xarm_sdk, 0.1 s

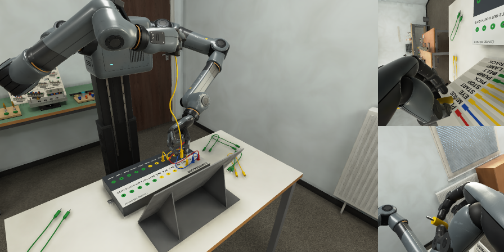R 501 -15 652, -56 68 -46, 70 69 17, 1, tips 18 33 107, 25 56 109, 6 45 65, -13 42 58. L 535 -9 277, 66 -31 -68, 44 90 1, 14, tips 17 -30 123, 25 -63 124, 6 -59 125, -13 -40 67. Base. Camera 1104 -448 763, -68 57 -46, 63 77 2
right.set_servo_cartesian([500.9, -15.4, 652.5, 159.8, -60.5, 152.4])
right.set_gripper_position(7)
right.move_thumb(17.6, 33.0, 107.3)
right.move_index(24.7, 55.7, 109.1)
right.move_middle(5.6, 44.9, 64.7)
right.move_ring(-13.5, 42.4, 58.0)
left.set_servo_cartesian([535.3, -9.1, 277.5, 179.4, 46.9, 153.8])
left.set_gripper_position(128)
left.move_thumb(16.8, -30.2, 123.4)
left.move_index(25.0, -63.0, 124.4)
left.move_middle(5.6, -59.4, 124.9)
left.move_ring(-13.1, -40.3, 66.7)
base.move(0.0, 0.0, 0.0)

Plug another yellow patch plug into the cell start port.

right.set_gripper_position(0)
right.move_thumb(18.6, 36.2, 106.2)
right.move_index(24.7, 52.5, 107.5)
right.move_middle(5.6, 45.0, 64.6)
right.move_ring(-13.4, 42.4, 57.9)
left.set_servo_cartesian([535.2, -9.2, 277.4, 179.4, 46.9, 153.8])
left.set_gripper_position(57)
left.move_thumb(16.8, -34.2, 123.4)
left.move_index(25.0, -59.0, 124.4)
left.move_middle(5.6, -53.4, 124.9)
left.move_ring(-13.1, -40.3, 66.8)
